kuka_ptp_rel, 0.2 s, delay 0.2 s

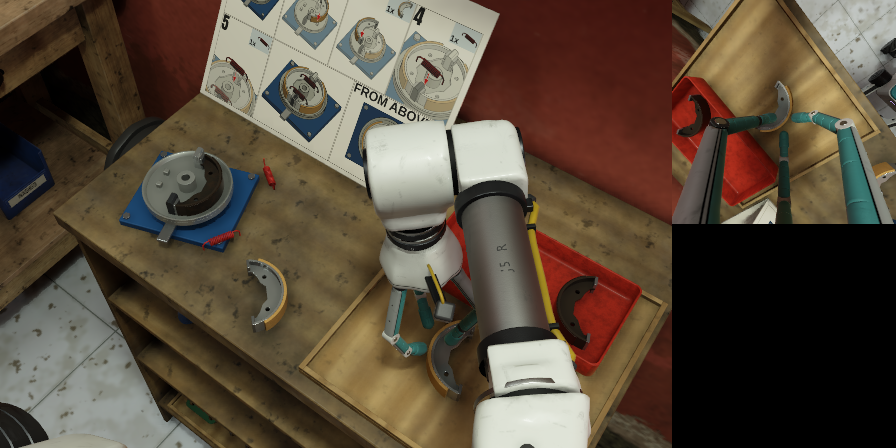R joints 130 77 -122 108 -94 92 108, 470 -428 62, 3 -19 -98, -19 96 -19, 26, tips 0 -19 200, 17 10 200, -16 9 200. Torso joints 255. Base. Camera 43 -523 858, 52 28 -81, 47 -88 0

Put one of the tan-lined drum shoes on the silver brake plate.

PTP_REL {A1 -0.98, A2 0.12, A3 -0.27, A4 0.25, A5 -0.67, A6 -1.22, A7 0.62}
GRIP(25.9)
